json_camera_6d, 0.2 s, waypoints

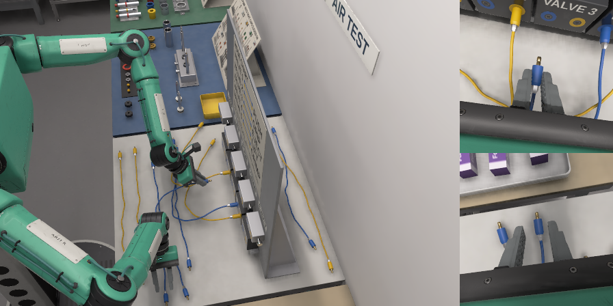R -203 412 1355, 10 96 25, -98 14 -13, 31. L -100 100 1586, 56 45 69, 19 74 -64, 13. Base. Camera 1355, 0 -65 -76
{"right": {"position": [-0.203, 0.412, 1.355], "rotation": [0.162, 0.232, -0.959, -0.981, 0.140, -0.132], "gripper": 0.031}, "left": {"position": [-0.100, 0.100, 1.586], "rotation": [0.805, -0.494, -0.328, 0.193, 0.742, -0.642], "gripper": 0.013}, "base": [0.000, 0.000, 0.000]}

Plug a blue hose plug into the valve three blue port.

{"right": {"position": [-0.203, 0.412, 1.355], "rotation": [0.162, 0.232, -0.959, -0.981, 0.140, -0.132], "gripper": 0.031}, "left": {"position": [-0.067, 0.111, 1.595], "rotation": [0.808, -0.492, -0.325, 0.190, 0.739, -0.646], "gripper": 0.000}, "base": [0.000, 0.000, 0.000]}
